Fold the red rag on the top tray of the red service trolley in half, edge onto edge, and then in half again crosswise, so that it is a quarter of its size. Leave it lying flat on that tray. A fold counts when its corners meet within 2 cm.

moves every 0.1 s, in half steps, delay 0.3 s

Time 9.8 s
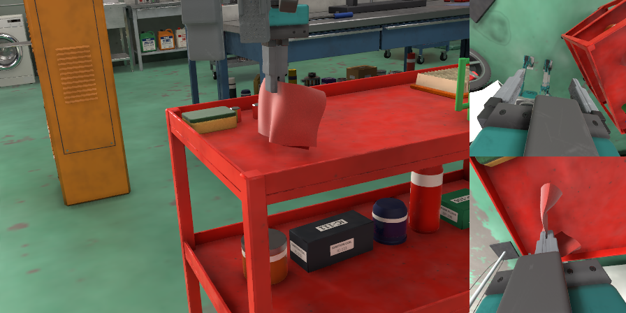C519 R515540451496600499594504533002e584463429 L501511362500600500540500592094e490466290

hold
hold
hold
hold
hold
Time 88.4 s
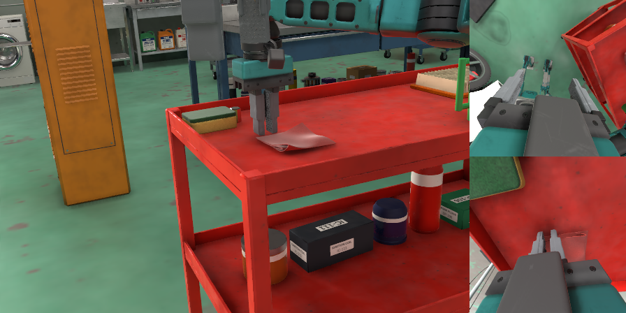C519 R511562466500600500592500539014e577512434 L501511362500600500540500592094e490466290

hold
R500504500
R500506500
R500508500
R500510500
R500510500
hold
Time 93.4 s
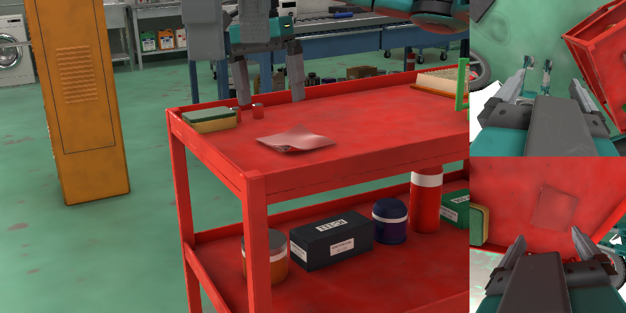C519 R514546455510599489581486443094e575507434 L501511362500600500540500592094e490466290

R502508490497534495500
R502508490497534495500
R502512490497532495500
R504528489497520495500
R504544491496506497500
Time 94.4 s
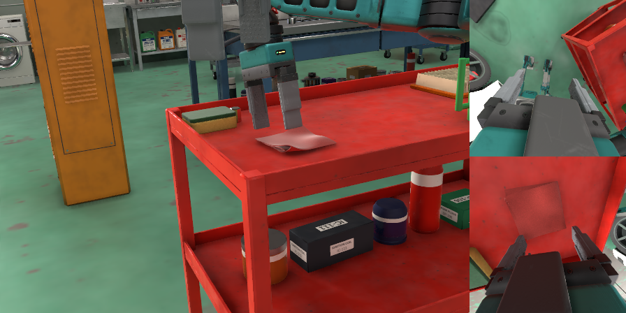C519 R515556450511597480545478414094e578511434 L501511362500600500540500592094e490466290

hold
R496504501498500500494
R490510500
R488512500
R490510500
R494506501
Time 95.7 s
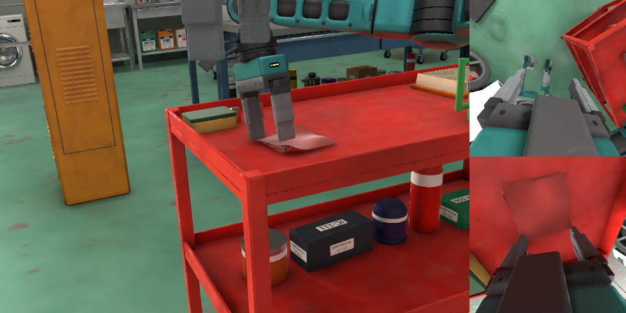C519 R513560450511597480545477414088e575513433 L501511362500600500540500592094e490466290

R502508498
R502510498500500500500
hold
hold
R502508498498500498497
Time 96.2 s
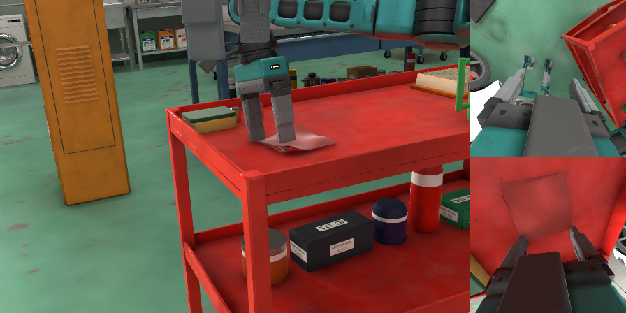C519 R513561450510598480545478414088e575513433 L501510362500600500540500592094e490466290

hold
R502510498
R502510498500500500500
R502512498504500503500
R502512498505500503500
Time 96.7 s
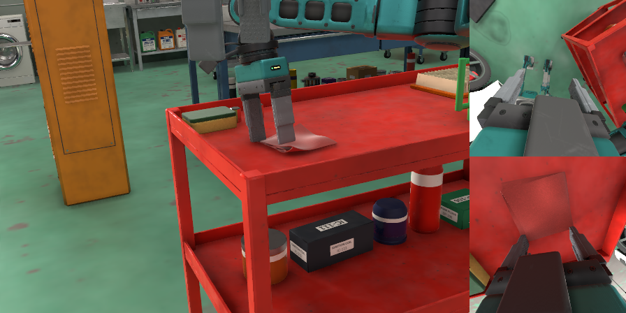C519 R513561450510598481545479414085e576513433 L501511362500600500540500592094e490466290

R502512498505500503500
R502510498505500503500
R502510498505500503495
R500512498505500503500
R500512498505500503500
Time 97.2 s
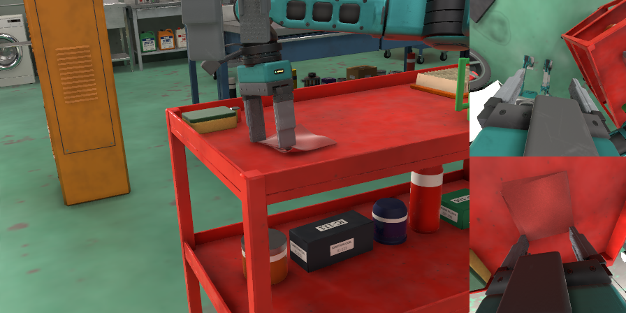C519 R513562449507599488546486412085e579514434 L501511362500600500540500592094e490466290

R502510498507500504500
R502510498507500504500
R502510498505500503500
R502510498505500503500
hold
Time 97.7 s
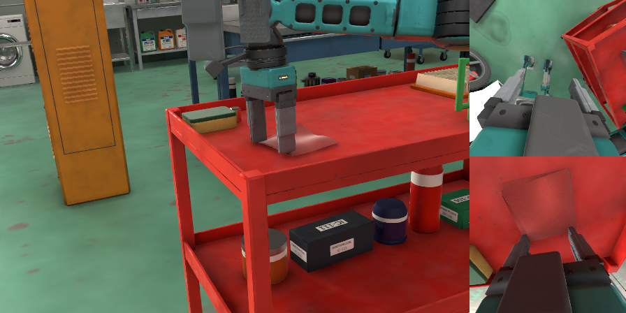C519 R513563449502600496547495412080e583514435 L501511362500600500540500592094e490466290

R500510498500500500503
R500510500500500498503
R500510500500500500503
R500510500500500500497
hold
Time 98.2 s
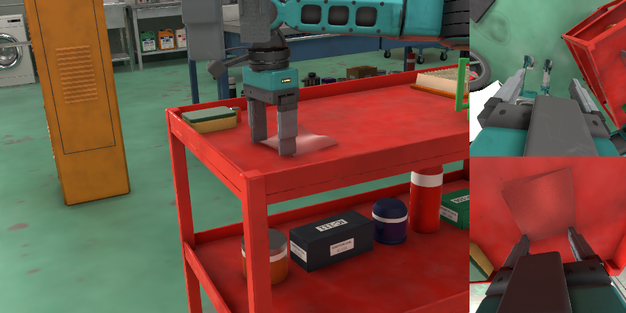C519 R513563449500600499547499412080e585514435 L501510362500600500540500592094e490466290

hold
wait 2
R500492500
R502480500500500500503
R502460500
R500440500
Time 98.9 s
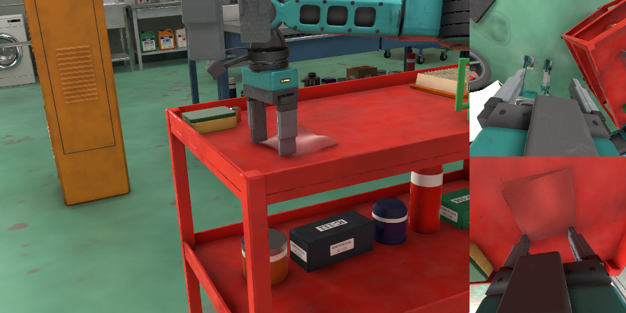C519 R513563449501600499547499412079e585514435 L501510362500600500540500592094e490466290

R500434500
R500438500
R500446500
R500456500
R500464500
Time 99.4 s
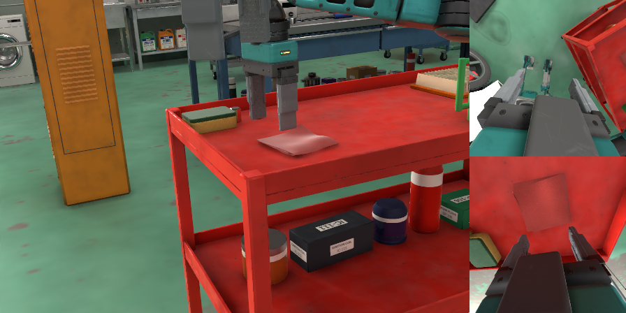C519 R514551449501600499547499412082e584511435 L501510362500600500540500592094e490466290

R500472500
R500486500
hold
hold
R507476495500500500511e505484503
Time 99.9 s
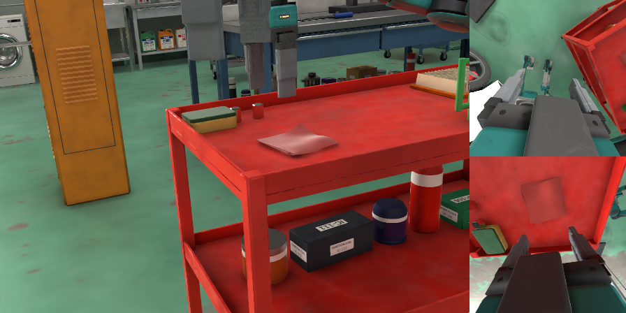C519 R514539449501600499547499412082e582507436 L501510362500600500540500592094e490466290

R515450489e517466506
R520436484e519460506
R522436484500500500500e517458506
R519442486e514462503 Le500500498
R517450487e512466500
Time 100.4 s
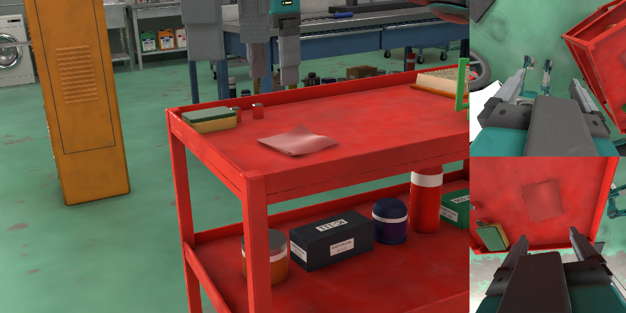C519 R515533448501600499547499412089e583503436 L501510362500600500540500592094e490466290

R512462490e510474500
R509470494e506482499
R505484497
hold
hold
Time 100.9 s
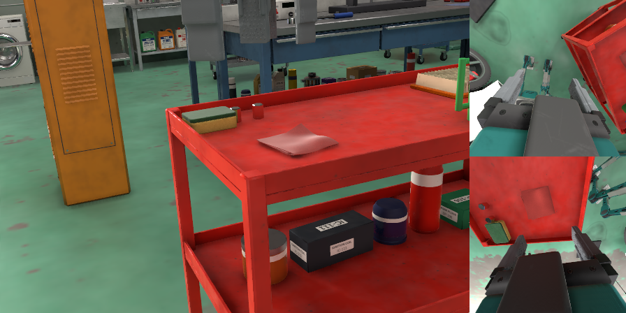C519 R520518444501600499547499412093e587493437 L501510362500600500540500592094e490466290

hold
hold
R500500500
hold
hold
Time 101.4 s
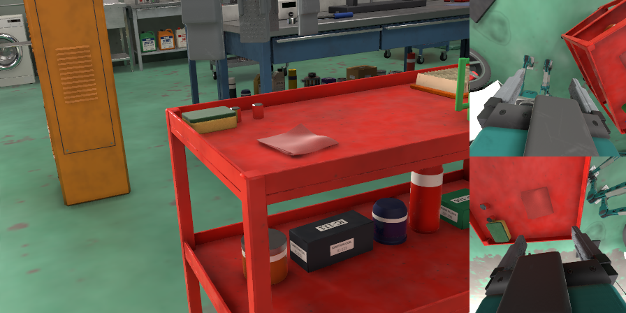C519 R521516444501600499547499412093e587492437 L501510362500600500540500592094e490466290

hold
hold
hold
hold
hold
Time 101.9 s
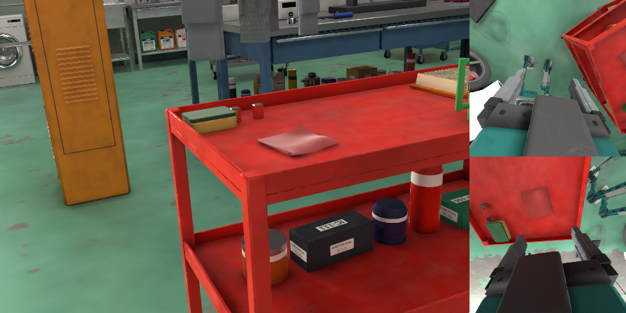C519 R521516444501600499547499412093e587492437 L501511362500600500540500592094e490466290

done
